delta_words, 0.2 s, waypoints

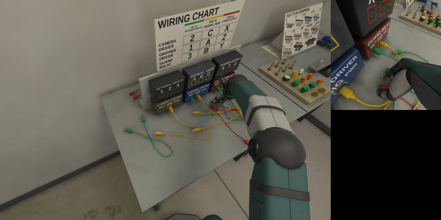R 271 654 549, -52 85 10, 79 44 43, 16, tips 15 25 124, 15 68 126, 6 44 74. Base. Head 63 53. Camera 692, 0 80 61, 100 0 0

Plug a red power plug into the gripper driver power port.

R down 2 tipnear 2 cw 2 tipleft 1 close 1t500501500i500500500m500500500 B500500500
